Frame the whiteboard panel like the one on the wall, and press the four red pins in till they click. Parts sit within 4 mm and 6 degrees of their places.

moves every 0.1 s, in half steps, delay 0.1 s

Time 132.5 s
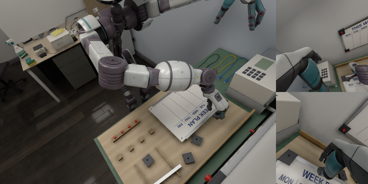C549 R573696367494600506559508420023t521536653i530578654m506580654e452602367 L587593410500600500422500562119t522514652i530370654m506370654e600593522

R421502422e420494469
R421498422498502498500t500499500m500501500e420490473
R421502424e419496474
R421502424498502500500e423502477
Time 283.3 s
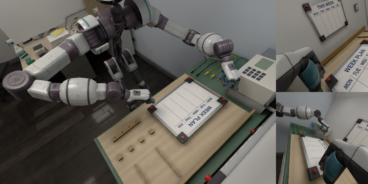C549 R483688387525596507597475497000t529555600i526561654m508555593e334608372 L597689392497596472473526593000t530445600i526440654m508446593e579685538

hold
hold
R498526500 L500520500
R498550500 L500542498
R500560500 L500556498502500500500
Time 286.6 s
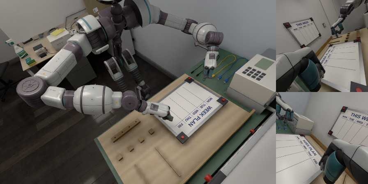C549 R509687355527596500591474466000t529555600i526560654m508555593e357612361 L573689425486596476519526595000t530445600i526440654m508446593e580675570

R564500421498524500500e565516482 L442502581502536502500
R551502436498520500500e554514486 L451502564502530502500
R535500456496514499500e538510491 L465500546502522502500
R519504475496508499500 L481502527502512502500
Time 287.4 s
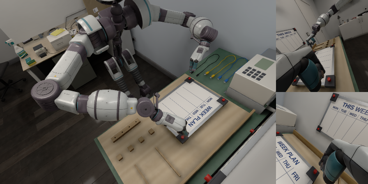C549 R525686336528596494582473449000t529555600i526560654m508555593e374615356 L558689444478596483546526585000t530445600i526440654m508446593e579668584

L500502500
hold
hold
R500522500 L500522500
R500542500 L500542500
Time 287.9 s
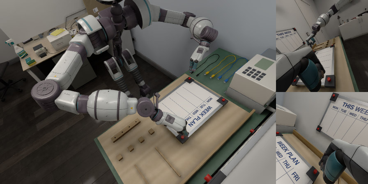C549 R525686336528596494582473449000t529555600i526560654m508555593e374615356 L558689444478596483546526585000t530445600i526440654m508446593e579668584

R500554500498500500500 L500554498
R500546500 L502548498
R500538502e504518501 L500538500498502500500
R500526500e502510500 L500524500
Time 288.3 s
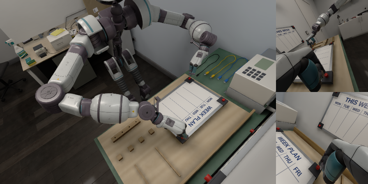C549 R525696336528596493581473449000t529555600i526560654m508555593e375621356 L558699444478596483546526585000t530445600i526440654m508446593e576671585

R500516500 L500516500
R498516500 L500516500
R498516498 L500514500
R498520498 L500518500
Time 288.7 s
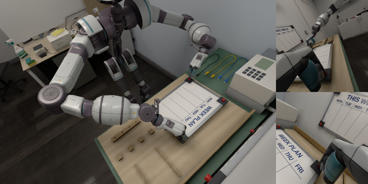C549 R525699336528596493581472449000t529555600i526560654m508555593e375623356 L558703444478596482547527584000t530445600i526440654m508446593e575673585

R500526498 L500522498
R500530498 L500524498
Ri500499500 L500520498
R500522498502500502500
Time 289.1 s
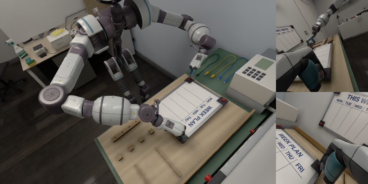C549 R525700336529595492581471449000t529554600i526559654m508555593e375624356 L558704444478596481547527584000t530445600i526440654m508446593e575674585

Li500502499
hold
hold
Ri499499500 Li500501500
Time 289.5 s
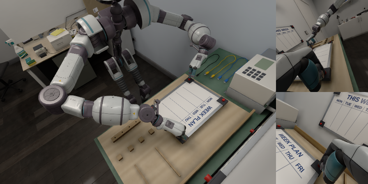C549 R525700336529595492581471449000t529555600i526560654m508555593e375624356 L558704444478596481546527584000t530446600i526440654m508446593e574674585

R500520498 L500516498i499500500
R498510498 L500508498i500501500
R498494498 L500494498i500502499
R501472496 L500476498
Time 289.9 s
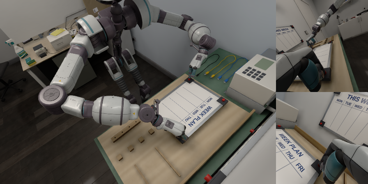C549 R525700336529596493581472449000t529554600i526560654m508555593e375624356 L558704444478596482546527584000t530445600i526439654m508446593e575674585

R500444500e494458499 L500454498
R491418515e484446501 L503430496
R482406531i499500500e471446505 L503414493i500499501
R473412548i500501500e460456509 L506408477
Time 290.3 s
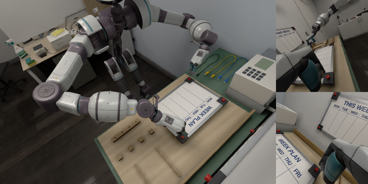C549 R523688338528596493581472449000t529554600i526560654m508555593e373618356 L559693444478596482547526584000t530445600i526442653m508446593e577671584

R464424558i500501500e455466512 L513414464i500501500
R467444555i500499500e461476511 L513432464i499500500
R476458542i500501500 L510450471i500501500
R487478524i500501500 L505474485i500501500
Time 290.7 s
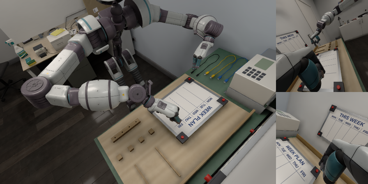C549 R516673349528596492581472449000t529554600i526560654m508555593e365610359 L561676437478596482547526584000t530445600i526440654m508446593e583668574

R496492509i500499500
hold
hold
Ri500501500
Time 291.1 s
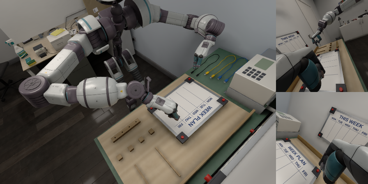C549 R515671351528596492581472449000t529555600i526559654m508555593e363609359 L561674436478596482547526584000t530445600i526440654m508446593e584668571

Ri500499500
Ri500501500 Lt500500503i500497501m500500501
Ri500499500 Lt499502520i499485504m500499514
Ri500501500 Lt496522546i497462505m498487538
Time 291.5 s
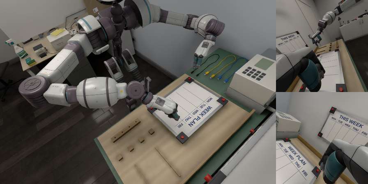C549 R515671351528596492582472449000t529555600i526559653m508555593e363609359 L561674436478596482547526584000t530445601i526438654m508446593e584668571

Lt492556550i501442500m497452556
Ri500499500 Lt494561532i503452498m498429545
Ri500501500 Lt496545508i506471496m500438522
Ri500501500 Lt499522498i504482496m501467504
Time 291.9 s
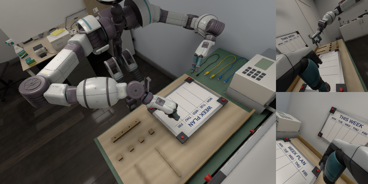C549 R515671351528596492582472449000t529554600i526560654m508555593e363609359 L561674436478596482547526584092t522500655i526383657m505391654e584668571

Ri500501500 Lt499510498m500489500
Ri500500501
Rt500500501i500501501
Rt500499516i499515504m500500509
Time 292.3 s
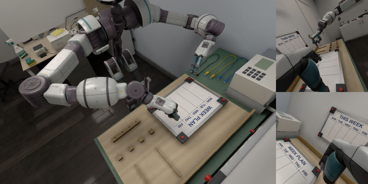C549 R515671351528596492582472449000t529555600i526561654m508555593e363609359 L561674436478596482547526584119t521514652i529372654m506371655e584668571

Rt497483543i497539505m499508532
Rt493450552i502558501m498540555
Rt493436535i504553496m498569549
Rt496451512i502533494m499558527
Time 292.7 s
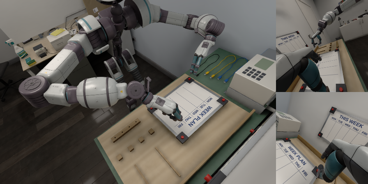C549 R515671351528596492582472449044t524526650i525608658m507575640e363609359 L561674436478596482547526584119t521514652i529372654m506370655e584668571

Rt499475498i504514496m499534505
Rt499490498m500517500
hold
hold
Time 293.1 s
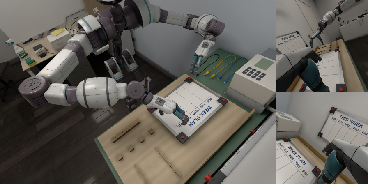C549 R515671351528596492582472449119t521488652i530630653m506627654e363609359 L561674436478596482547526584119t521514652i529372654m506370655e584668571

Rt500499500
hold
hold
hold
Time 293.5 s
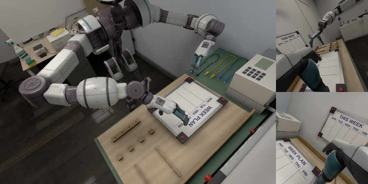C549 R515671351528596492582472449119t521486652i530630653m506630655e363609359 L561674436478596482547526584119t521514652i529372654m506370655e584668571

hold
hold
hold
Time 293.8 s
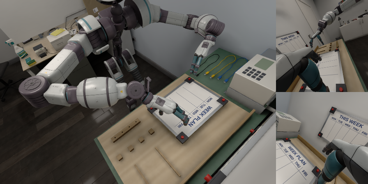C549 R515671351528596492582472449119t521486652i530630653m506630655e363609359 L561674436478596482547526584119t521514652i529372654m506370655e584668571

hold
hold
hold
hold
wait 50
done
